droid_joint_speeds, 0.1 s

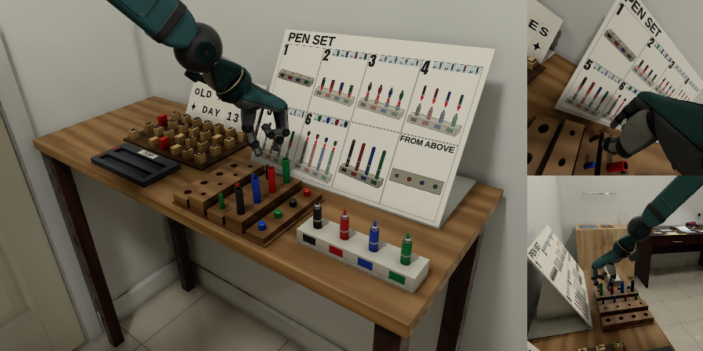R joints 2 37 101 6 0, 673 -11 894, 0 0 -100, 100 -4 0, 11, tips 15 28 124, 15 65 126, 6 43 75. Torso joints 605. Camera 322 -692 1257, 39 78 -48, 88 -48 -7

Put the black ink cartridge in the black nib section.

[0.00, 0.11, 0.04, -0.15, 0.00, 0.88, 0.000, 0.000, 0.000, 0.000, 0.000, 0.000, 0.000, 0.000, 0.000, 0.000]
